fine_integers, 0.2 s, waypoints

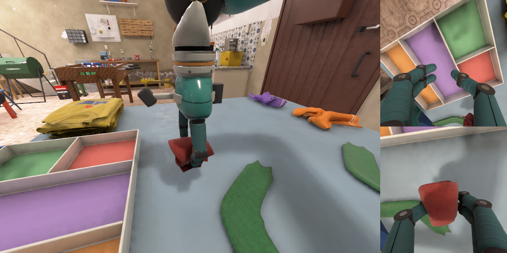R 398 -81 69, -1 0 -100, 100 -6 -1, 22, tips 0 -20 145, 12 19 147, -12 19 147. L 420 241 143, 0 0 -100, 87 -50 0, 27, tips 0 23 146, 12 -22 147, -12 -22 147. Base. Head -14 29. Camera 196 -23 243, 85 -22 -48, -25 -97 0
39849,-8062,6896,-22785,-21508,105,2181,0,-1990,14529,1152,1891,14668,-1152,1911,14684,41964,24063,14293,27188,15736,-45,2745,0,2276,14554,1151,-2176,14652,-1152,-2181,14656,0,0,0,-2513,4983

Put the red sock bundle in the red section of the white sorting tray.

40587,-6393,7696,-23339,-20903,101,1064,0,-1390,14329,1152,1368,14477,-1151,1311,14484,41971,24066,14295,27185,15736,-49,2746,0,2287,14551,1151,-2187,14646,-1151,-2159,14652,-1,-10,0,-2510,4988
